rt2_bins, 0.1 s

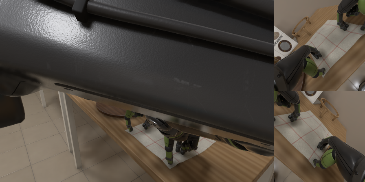R 439 -128 15, 0 0 -100, 97 25 0, 42, tips 15 18 124, 24 75 125, 7 75 125, -10 40 66, -21 39 60. L 434 60 15, 0 -1 -100, -97 24 0, 42, tips 15 -19 124, 24 -76 125, 6 -76 125, -10 -40 66, -22 -39 59. Base. Camera 100 -415 395, 53 76 -38, 82 -57 -1

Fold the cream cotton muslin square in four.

0 128 128 128 128 128 128 165 128 128 128 128 127 128 128 127 128 128 128 128 128 128 128 128 128 128 128 128 128 163 128 128 128 128 128 128 128 128 128 128 128 128 128 128 128 128 128 128
